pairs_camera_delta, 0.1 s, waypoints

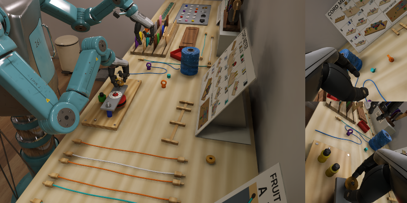R -134 -82 1056, 1 81 59, 70 -43 57, 18, tips 14 23 124, 16 68 126, 6 44 69. L -33 -272 1165, 1 81 59, -99 -6 11, 17, tips 15 -25 124, 15 -69 126, 7 -44 74. Base. Camera 643, -1 -81 -59

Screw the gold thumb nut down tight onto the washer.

R: position x=+0 y=+0 z=+0 grip=-10 thumb thumb_x=-17 thumb_y=+8 thumb_z=+0 index index_x=+16 index_y=-7 index_z=+0 middle middle_x=+0 middle_y=+0 middle_z=-1 | L: position x=+0 y=+0 z=+0 rotation rx=+0.1 ry=+0.3 rz=+0.7 grip=-1 thumb thumb_x=+0 thumb_y=-1 thumb_z=+0 index index_x=+0 index_y=+0 index_z=+0 middle middle_x=+0 middle_y=+0 middle_z=+0 | base forward=+0 left=+0 turn_left=+0.0
